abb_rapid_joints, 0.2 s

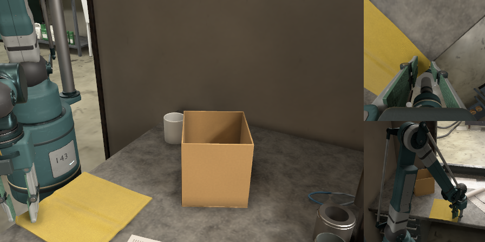R joints 44 16 150 0 90 2, 420 -374 38, 0 0 -100, -72 -70 0, 41. Torso joints 96. Camera 1116 -763 622, -45 78 -44, 87 50 0
MoveAbsJ [43.8,16.2,149.8,0.0,90.0,2.0], vmax, fine, tool0;
g_MoveTo 41.5;
Set_torso [96.2];

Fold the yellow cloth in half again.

MoveAbsJ [43.8,14.8,148.2,0.0,90.0,2.0], vmax, fine, tool0;
